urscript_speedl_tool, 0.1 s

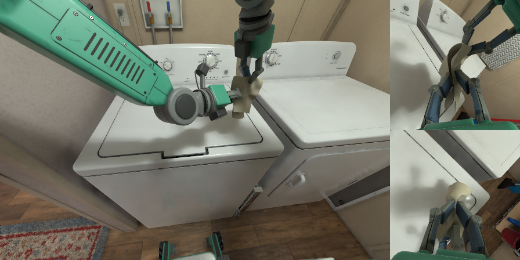R 169 167 401, 27 94 21, 61 0 -79, 4. L 127 207 357, 77 24 59, 52 -77 -36, 4. Base. Head -8 44. Camera 1300, 0 70 72, 100 0 0

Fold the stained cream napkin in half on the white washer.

speedl(in_tool([0.000, 0.000, 0.000, 0.00, 0.00, 0.00]), a=5) # right
rq_move(253) # right
speedl(in_tool([0.000, 0.000, 0.000, 0.00, 0.00, 0.00]), a=5) # left
rq_move(255) # left
set_base([0.000, 0.000, 0.00])
set_head([0.00, 0.00])
